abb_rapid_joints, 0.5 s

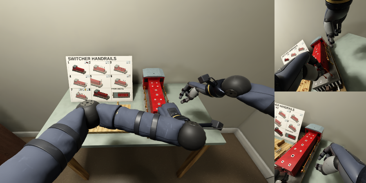R joints 71 71 -71 117 -111 50 -122, 535 -231 977, 4 42 -90, 100 0 5, 4, tips 15 32 125, 16 60 125, 6 43 74, -10 40 66, -21 39 59. L joints 74 -9 -91 102 19 -114 103, 453 -148 943, 35 -1 -94, -93 -12 -34, 0, tips 15 -40 124, 16 -54 126, 7 -44 66, -10 -41 59, -22 -41 53. Torso joints 654. Base. Camera 135 -2 1374, 76 -2 -65, -2 -100 0
T_ROB_R: MoveAbsJ [71.2,71.2,-70.5,117.5,-110.5,50.4,-121.7], vmax, fine, tool0;
T_ROB_R: g_MoveTo 4.4;
T_ROB_R: Set_thumb [15.4,32.5,124.9];
T_ROB_R: Set_index [15.8,60.4,125.4];
T_ROB_R: Set_middle [6.5,43.3,74.2];
T_ROB_R: Set_ring [-9.6,39.8,66.4];
T_ROB_R: Set_little [-21.0,39.4,59.4];
T_ROB_L: MoveAbsJ [74.1,-9.4,-90.6,102.4,18.8,-114.4,103.0], vmax, fine, tool0;
T_ROB_L: g_MoveTo 0.0;
T_ROB_L: Set_thumb [14.6,-40.1,124.5];
T_ROB_L: Set_index [16.3,-53.6,125.8];
T_ROB_L: Set_middle [6.7,-44.0,66.0];
T_ROB_L: Set_ring [-10.4,-41.5,59.0];
T_ROB_L: Set_little [-21.8,-40.6,53.5];
Set_torso [654.3];
Set_base [0.0,0.0,0.0];

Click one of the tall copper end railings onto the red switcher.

T_ROB_R: Set_thumb [15.5,32.2,124.1];
T_ROB_R: Set_index [15.3,60.0,125.3];
T_ROB_R: Set_middle [6.4,43.5,73.7];
T_ROB_R: Set_ring [-9.6,39.7,66.5];
T_ROB_R: Set_little [-20.8,39.4,59.5];
T_ROB_L: MoveAbsJ [73.4,-9.5,-91.3,102.1,18.1,-114.0,103.4], vmax, fine, tool0;
T_ROB_L: Set_thumb [15.0,-47.3,122.5];
T_ROB_L: Set_index [17.3,-46.7,123.5];
T_ROB_L: Set_middle [6.6,-44.0,65.9];
T_ROB_L: Set_ring [-10.6,-41.7,58.8];
T_ROB_L: Set_little [-21.4,-40.6,53.4];
